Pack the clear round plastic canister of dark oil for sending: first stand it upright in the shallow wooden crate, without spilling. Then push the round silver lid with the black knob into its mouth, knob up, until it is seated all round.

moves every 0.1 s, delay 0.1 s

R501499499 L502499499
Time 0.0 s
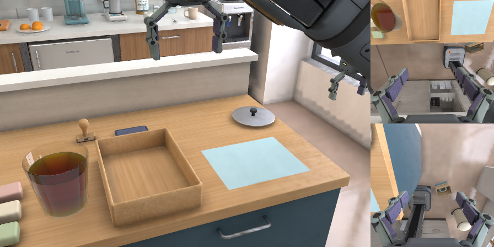C529 R638622518500600500594500533106e665584443 L503549404500600500594500533106e524504326

R501502499 L502502499
R501509499e500507501 L502509499e501507502
R502518499e500517501 L502518498e500517502
R501526499e500525501 L501526498e500525501
R501529499e500527501 L501529499e499528501
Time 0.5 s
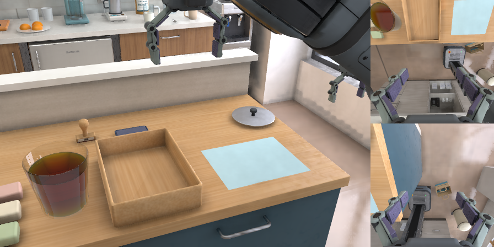C529 R638625518500600500594500533106e665586443 L503553404500600500594500534106e524507326

R501529499e500526501 L502528499e499527502
R501524499e500524501 L502523499e502521502
R502514499e500518502 L502514498e504513503
R502505499
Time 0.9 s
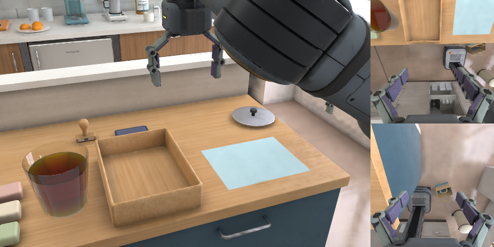C529 R638635518500600500594500533106e665596443 L503563404500600500594500533106e524517326

hold
hold
hold
L501500499500500500460
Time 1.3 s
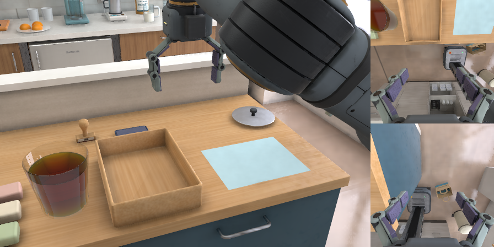C529 R638637518500600500594500533106e665599444 L503564404500600500594500533106e524519326

L499500499500501500460
L496499500500502501460
L492499499500503501460
L488500499500505501460
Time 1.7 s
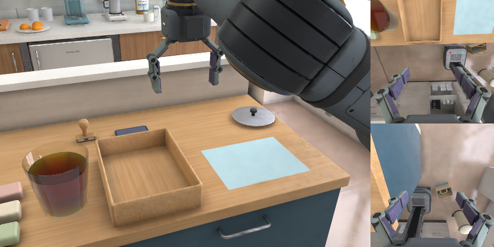C529 R638637518500600500594500533106e665599443 L503564404500600500594500533101e524519326

L483501499500507501460
L478501499500508501461
L473502500500510502500
L469504501501512502500
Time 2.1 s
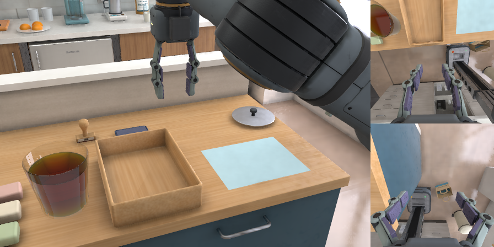C529 R638637518500600500594500533106e665599443 L496565404500600500597501525039e524519328

L465509501501514503500
L463513500500515503500
L462516500500516503500
L461517500500516504500
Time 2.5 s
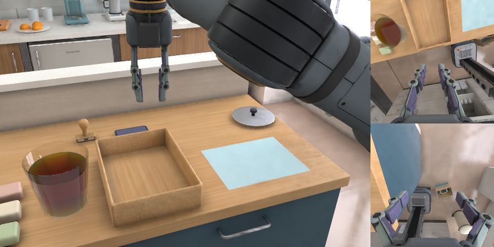C529 R638637518500600500594500533106e665599443 L484568405498600501600502510030e522520331

L462518500500517504500
L463520500500518504500
L465521500501518504500
L466522501501518504500
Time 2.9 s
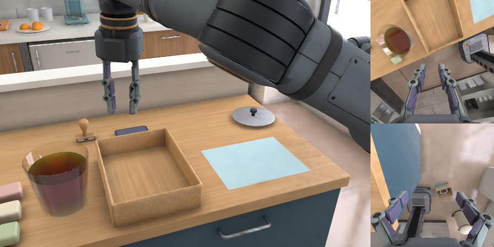C529 R638637518500600500594500533106e665599443 L470575405495600501599505489030e520521337

L468523502501518504500
L470524503500517504500
L473524503500517503500
L475524503500516503500
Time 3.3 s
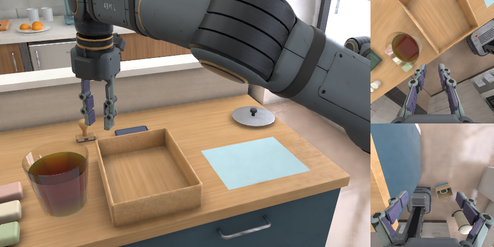C529 R638637518500600500594500533106e665599443 L459582406493600503595508470030e518524343

L478525502501514503500
L481526501501511503500
L485526501501509502500
L487523502501508502500
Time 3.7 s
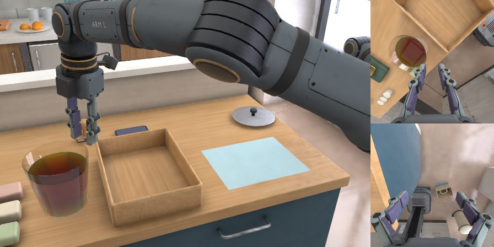C529 R638637518500600500594500533106e665599443 L450591407491599505588510453030e516527350

L490519502501507502500
L493515502501506502500
L496511501
L498506500501502501500
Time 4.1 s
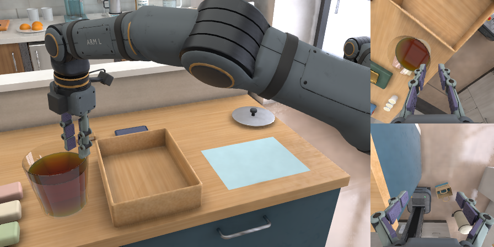C529 R638637518500600500594500533106e665599443 L445600408490599507582512444030e515530355

L500502499
L502500499
hold
hold
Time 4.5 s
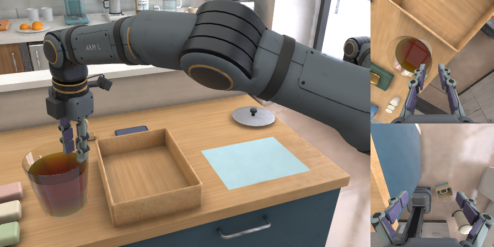C529 R638637518500600500594500533106e665599443 L444603408489599507581513443030e515531356

hold
hold
hold
L503498498
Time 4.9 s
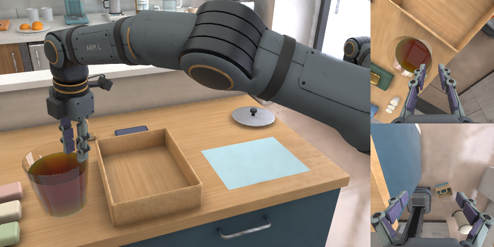C529 R638637518500600500594500533106e665599443 L444603408489599508581513443030e515531356

L504497497
hold
hold
hold
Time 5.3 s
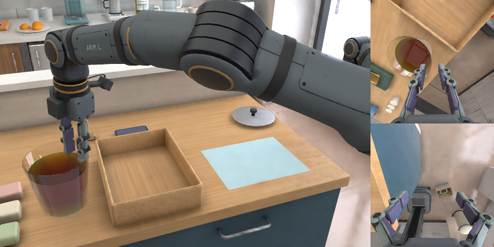C529 R638637518500600500594500533106e665599443 L444602408489599508581513443030e515531355

hold
L502500499
L501501500
L501504500
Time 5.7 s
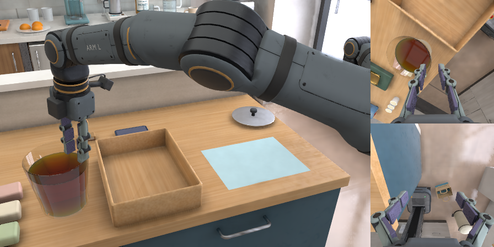C529 R638637518500600500594500533106e665599443 L444602408489599508581513443030e515531355

L500508500
L500512500
L500514501
L500516502
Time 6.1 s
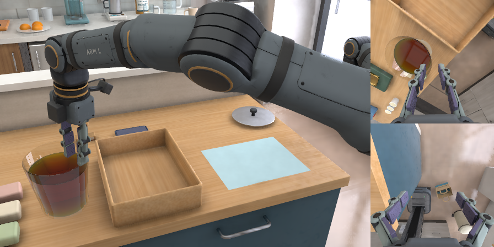C529 R638637518500600500594500533106e665599443 L443605408489599507581513443030e514532356

L499517502
L499518501
L499517501
L499515500
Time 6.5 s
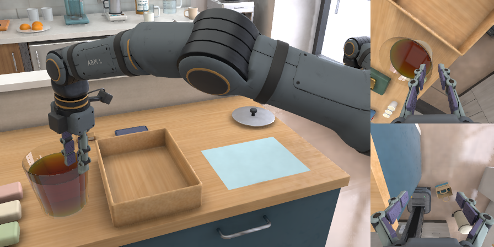C529 R638637518500600500594500533106e665599443 L442612409489599507581513443030e514535360

L500512500
L501508499
L502505499
hold
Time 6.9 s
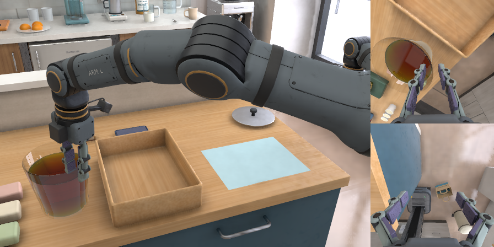C529 R638637518500600500594500533106e665599443 L442617410489599507581513443030e514537362

L502500499
hold
hold
L502498499500500500470
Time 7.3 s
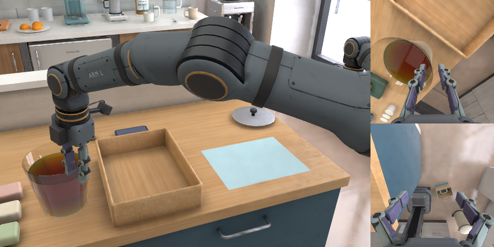C529 R638637518500600500594500533106e665599443 L442618410489599507581513443030e514538362

hold
hold
hold
hold
